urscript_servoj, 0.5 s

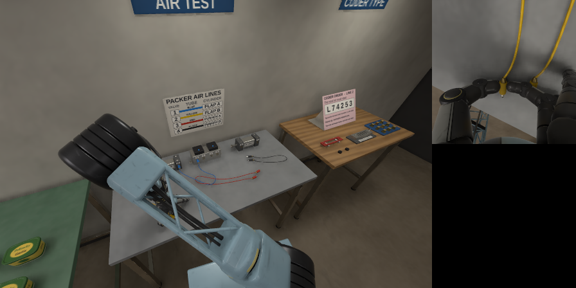R joints -55 49 -23 116 34 27 47, 509 307 5, -5 -10 -99, 77 -64 3, 10, tips 0 -19 157, 30 118 162, 0 14 160, -30 118 163. Torso joints 605. Base. Camera 22 182 915, 73 -19 -65, -26 -97 0
servoj([-0.9617, 0.8623, -0.4048, 2.0290, 0.5955, 0.4661, 0.8129])
rq_move(238)
set_thumb([0.000, -0.019, 0.157])
set_index([0.030, 0.118, 0.162])
set_middle([0.000, 0.014, 0.160])
set_ring([-0.030, 0.118, 0.163])
set_torso([0.605])
set_base([0.000, 0.000, 0.0000])

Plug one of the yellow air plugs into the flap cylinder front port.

servoj([-0.9646, 0.8565, -0.4094, 2.0296, 0.5918, 0.4721, 0.8153])
rq_move(255)
set_thumb([0.000, -0.016, 0.156])
set_index([0.030, 0.109, 0.169])
set_middle([0.000, 0.010, 0.158])
set_ring([-0.030, 0.107, 0.170])
